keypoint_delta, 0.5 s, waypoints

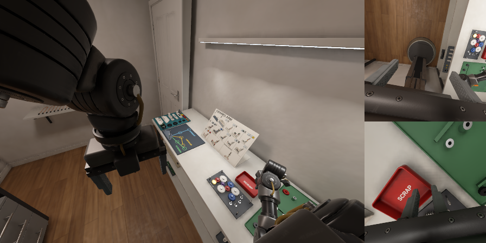R 447 735 356, -1 100 0, -8 0 -100, 26. L -102 262 157, 0 100 0, 92 0 39, 110. Base. Head -23 34. Camera 799, 0 57 82, 100 0 0

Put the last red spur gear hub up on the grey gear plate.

R682506517505500500498500501 L500500500 B500500500
